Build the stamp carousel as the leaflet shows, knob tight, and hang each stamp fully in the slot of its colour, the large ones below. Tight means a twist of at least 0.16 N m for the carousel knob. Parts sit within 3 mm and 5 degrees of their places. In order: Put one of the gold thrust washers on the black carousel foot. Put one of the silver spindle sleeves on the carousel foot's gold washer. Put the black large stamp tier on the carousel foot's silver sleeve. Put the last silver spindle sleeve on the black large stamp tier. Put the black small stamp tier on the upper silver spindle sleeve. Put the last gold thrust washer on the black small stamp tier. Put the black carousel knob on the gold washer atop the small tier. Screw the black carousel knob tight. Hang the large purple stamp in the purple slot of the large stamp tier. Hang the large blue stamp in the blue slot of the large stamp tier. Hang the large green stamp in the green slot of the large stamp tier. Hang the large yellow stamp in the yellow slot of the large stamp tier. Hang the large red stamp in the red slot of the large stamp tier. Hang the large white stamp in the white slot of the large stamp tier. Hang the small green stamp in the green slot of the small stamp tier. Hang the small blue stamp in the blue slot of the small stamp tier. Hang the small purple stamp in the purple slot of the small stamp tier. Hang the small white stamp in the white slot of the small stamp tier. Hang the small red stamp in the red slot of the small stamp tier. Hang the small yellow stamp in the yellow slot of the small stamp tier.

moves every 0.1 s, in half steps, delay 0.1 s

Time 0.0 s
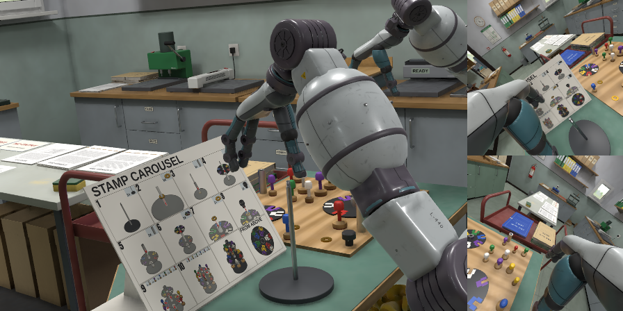C515 R589578695500600500427500568119t521487652i530630654m506630655e685589730 L508581538500600500573500431119t521513652i530370654m506370654e568610456

hold
R500496500 L500496500
R500488500e500490498 L500488500e500492502
R500476498e500480496 L500478498e500482502
R502464498e502468494 L502466498e500470502
R502458498e502462494 L502458498e500460500
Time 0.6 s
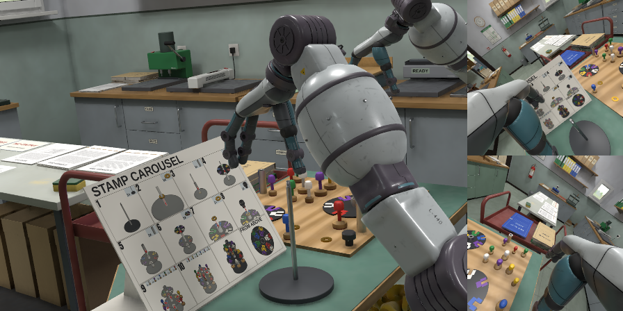C515 R589575695500600500427500568119t521487652i530630654m506630655e685586730 L508579538500600500573500431119t521513652i530370654m506370654e568608456

R500446500e500454494 L500446500e498450500
R500440500e497450492 L500440500e498444498
R500442500e498452494 L500442500e498446498
R500454500e502458494 L500454500e500456498
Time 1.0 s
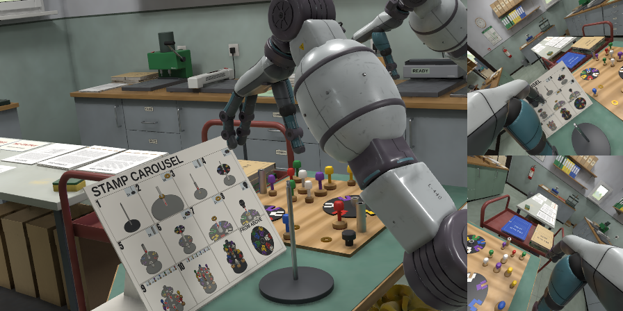C515 R589565694500600500427500568119t521487652i530630654m506630655e685577728 L508568538500600500573500431119t521513652i530370654m506370654e567598456

R500460500502500500500e502462494 L500460500e502460498
R500456500e502460494 L500456500502500502500e502458498
R500452500e500458494 L500452500e502456498
R500452500e502458494 L500452500e500454500
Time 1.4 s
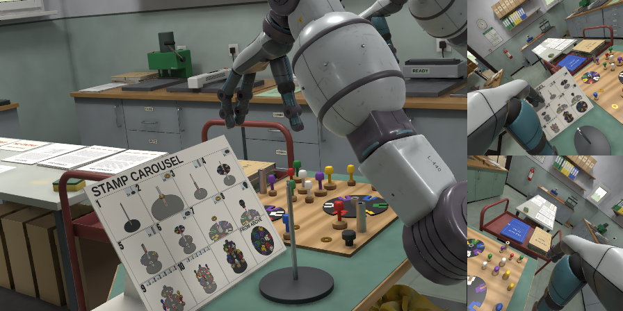C515 R589555694500600501427499568119t521487652i530630654m506630655e685568727 L508559538500600500573500431119t521513652i530370654m506370654e567588456

R500452500e502456494 L500452500e500450500
R500452500e502456494 L500452500e500452498
R500454500500500502500e502460494 L500456500e500456498
R500458498e502464494 L500460500e500458500
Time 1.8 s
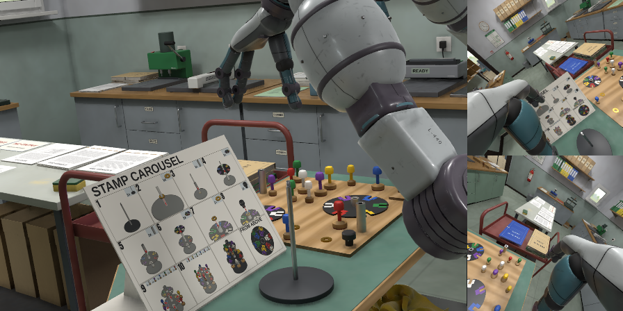C515 R589545694500600501427499568119t521487652i530630654m506630655e685559726 L508549538499600500573501431119t521513652i530370654m506370654e567578456

R500462500e503466492 L500462500e502462500
R500456500e501460492 L502456500e502456498
R500458500e503462492 L502458500e502458498
R502460500e501464490 L500458500e502456498
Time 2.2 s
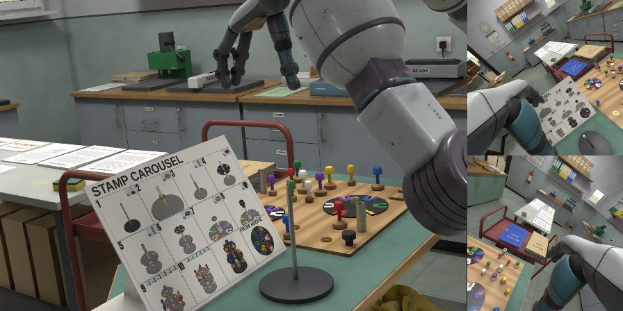C515 R589536694499600501427499568119t521487652i530630654m506630655e685552724 L508540538499600501573501431119t521513652i530370654m506370654e568570456

R502460500e501464488 L500460500e504458498
R500456500e501462488 L500456500e504454498
R498458500e499466486 L500460500e504454498
R498466500e501470484 L498464500e506458498
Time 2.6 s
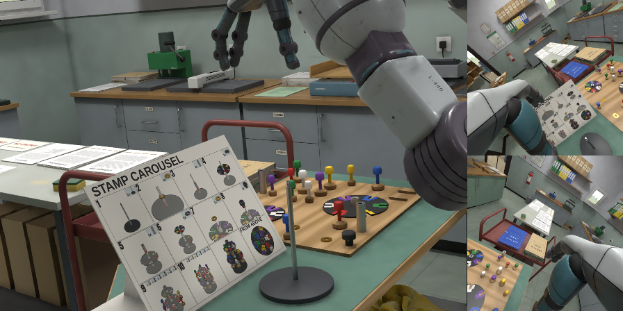C515 R589528694499600501427499568119t521487652i530630654m506630655e685544722 L508532538499600500573501431119t521513652i530370654m506370654e568560455

R498480500500500498500e509476485 L498476500e508466499
R498494502e509486489 L498490502498500498500e504480498
R498506502498500498500 L498502504
hold
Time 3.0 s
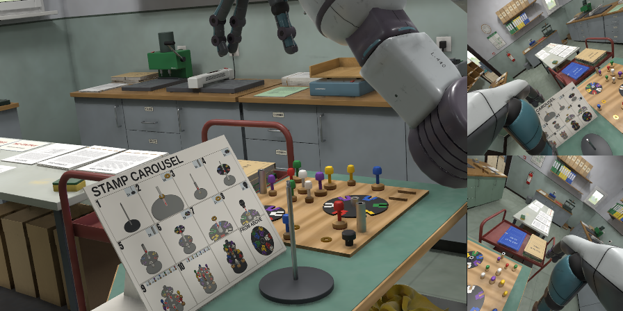C515 R589522694500600501427499568119t521487652i530630654m506630655e687539719 L508526538500600500573500431119t521513652i530370654m506370654e570553455

hold
hold
hold
B500501502
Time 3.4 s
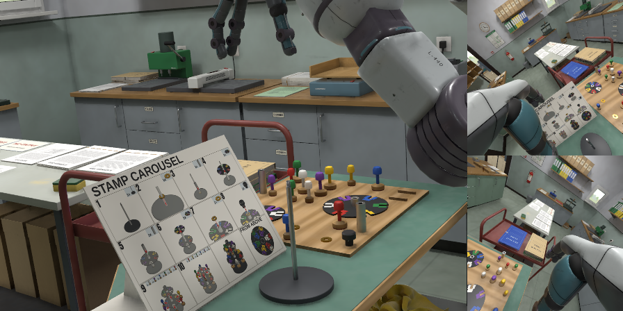C515 R588524695501600500427501568119t521487652i530630654m506630655e686540719 L508527539500600499573499431119t521513652i530370654m506370654e569553455

B502505512
B506513528
B509521545
B511528559
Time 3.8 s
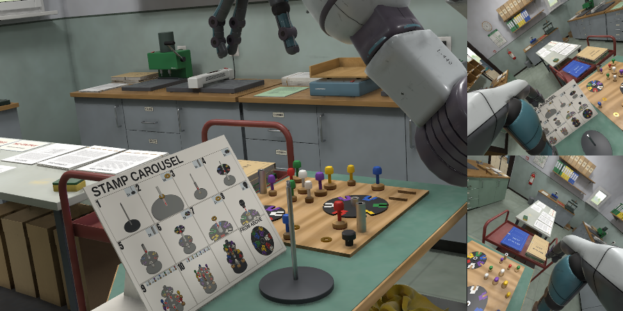C515 R583524691500600500425500566119t521487652i530630654m506630655e679540718 L508526532500600499575500434119t521513652i530370654m506370654e571553449

B513533568
L497502492 B513534572
R502496498 B513533569
B511529562
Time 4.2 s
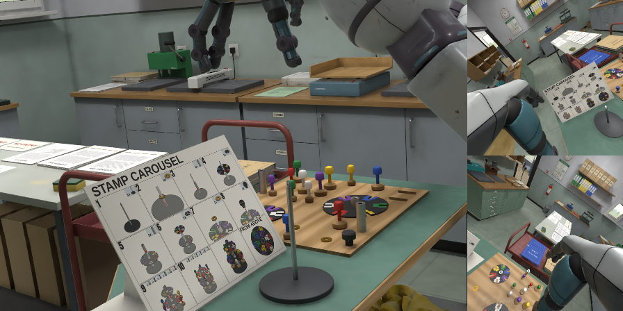C515 R548524659501600500414501551119t521487652i530630654m506630655e639540704 L503527489500600500586500449119t521513652i530370654m506370654e582553421

B509523550
B506515534
B503507516
hold
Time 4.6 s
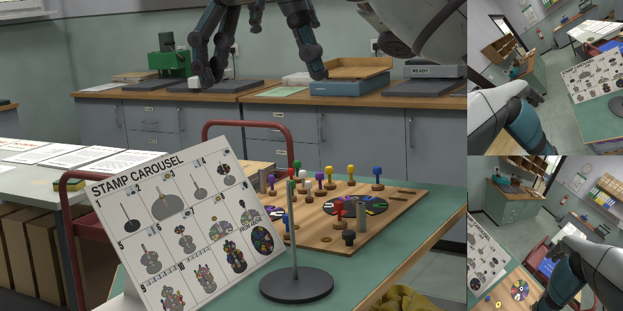C515 R526524629501600501407501537119t521487652i530630654m506630655e609540688 L506527454500600500592500462119t521514652i530370654m506370654e594554400

hold
hold
hold
hold
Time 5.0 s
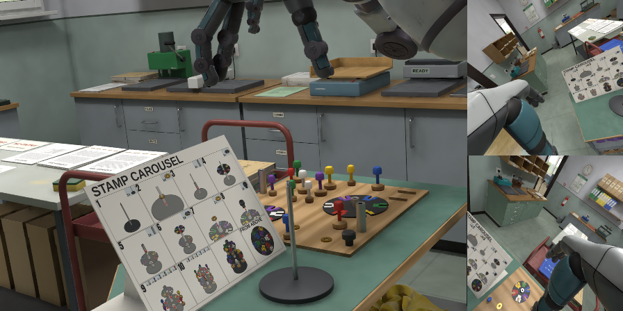C515 R526524630500600500407500537119t521487652i530630654m506630655e608540688 L508526455500600500593500462119t521514652i530370654m506370654e595553399

hold
hold
hold
hold
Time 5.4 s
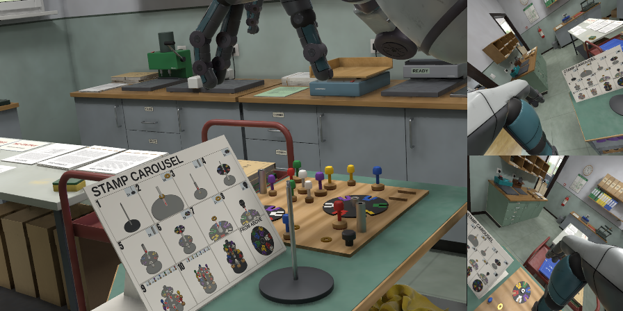C515 R525524629501600500407500537119t521487652i530630654m506630655e608540688 L507527454500600500593500462119t521514652i530370654m506370654e595553399

hold
Rm500499500
Ri498500500m500485501
Ri495500500m500447484
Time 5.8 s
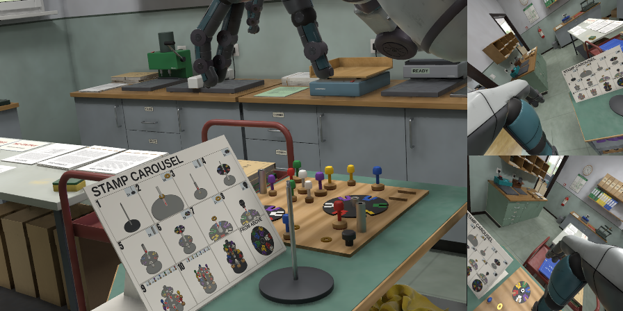C515 R526524629501600500407500537119t521486652i530630654m506630655e608540688 L507527454500600500593500462119t521514652i530370654m506370654e595553399

Ri493500499m502430455
Ri494500499m503444445
R500500500m502475458
Rm501494482
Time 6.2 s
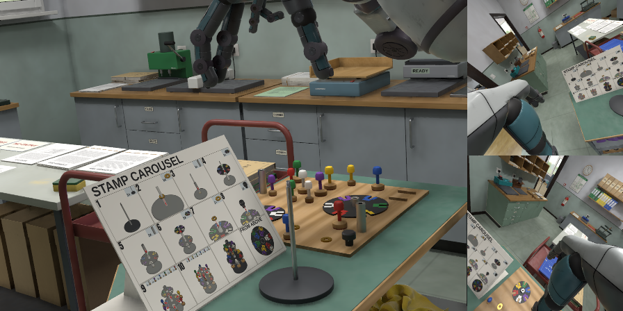C515 R526524629501600500407500537088t521486652i523629653m507560615e608540688 L507527454500600500593500462119t521514652i530370654m506370654e595553399

Rm500498492
Rm500500495
hold
R500500498
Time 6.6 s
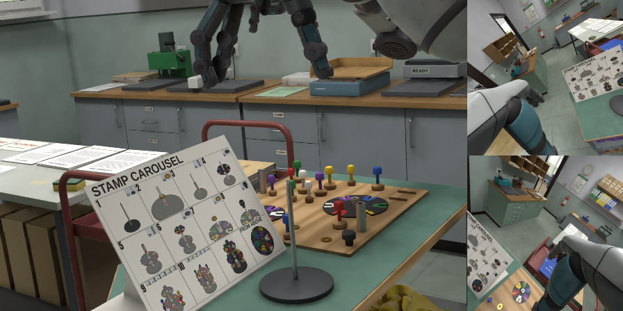C515 R526524629501600500407500537085t521486652i522629653m508554595e608540688 L507527454500600500593500462119t521514652i530370654m506370654e595553399

R496502494502498500500e504492504
R491506489502494502500e507484509
R487508485502490502500e511478513
R485514479502488504500e513474515
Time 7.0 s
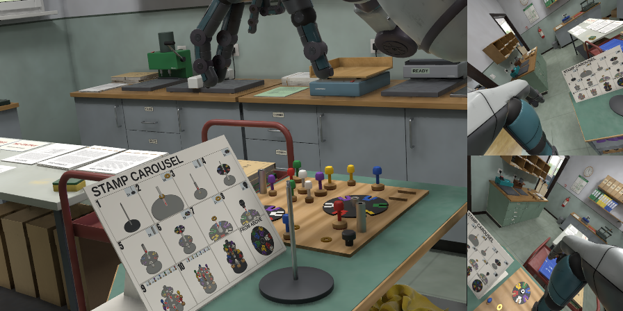C515 R525524628500600501406500535085t521486652i522629653m508555593e608538688 L507527454500600500593500462119t521514652i530370654m506370654e595553399

R484516477502486504500e519464519
R484524475502484504500e524458524
R484530477500484504500e530454526
R485540479498484504500e534452528
